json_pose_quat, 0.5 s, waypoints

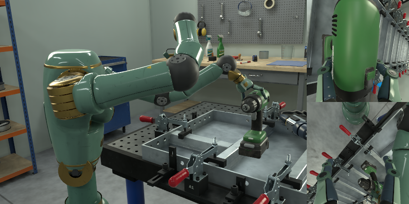R 358 17 382, 0 0 -100, 0 100 0, 83, tips 0 -50 96, 0 49 97. L 624 92 277, 64 -7 -77, 64 -51 58, 59, tips 0 29 97, 0 -41 99. Camera 190 -896 564, 7 96 -26, 100 -8 -5
{"right": {"position": [0.358, 0.017, 0.382], "rotation": [0.001, 0.001, -1.000, 0.001], "gripper": 0.083, "thumb": [0.000, -0.050, 0.096], "index": [0.000, 0.049, 0.097]}, "left": {"position": [0.624, 0.092, 0.277], "rotation": [0.196, 0.823, 0.454, 0.280], "gripper": 0.059, "thumb": [0.000, 0.029, 0.097], "index": [0.000, -0.041, 0.099]}}

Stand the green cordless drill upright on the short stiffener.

{"right": {"position": [0.358, 0.018, 0.382]}, "left": {"position": [0.558, 0.204, 0.280], "rotation": [0.111, 0.664, 0.666, 0.322], "gripper": 0.043, "thumb": [0.000, -0.004, 0.085], "index": [0.000, 0.023, 0.073]}}
